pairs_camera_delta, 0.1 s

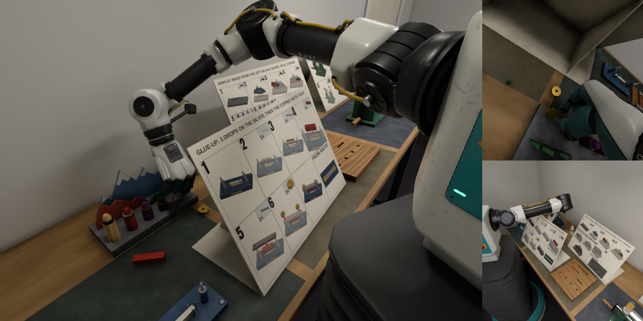R -152 76 675, -14 75 64, 69 54 -48, 0, tips 16 41 124, 17 54 125, 6 45 63, -10 43 56, -22 42 51. Base. Camera 1345, -4 -85 -52

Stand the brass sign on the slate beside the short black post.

position x=+2 y=+2 z=+2 rotation rx=+0.7 ry=-0.7 rz=-0.5 thumb thumb_x=+2 thumb_y=+11 thumb_z=-3 index index_x=+2 index_y=-10 index_z=-4 middle middle_x=+0 middle_y=-1 middle_z=+0 ring ring_x=+0 ring_y=-1 ring_z=+0 little little_x=+1 little_y=-1 little_z=+0 | base forward=+0 left=+0 turn_left=+0.0
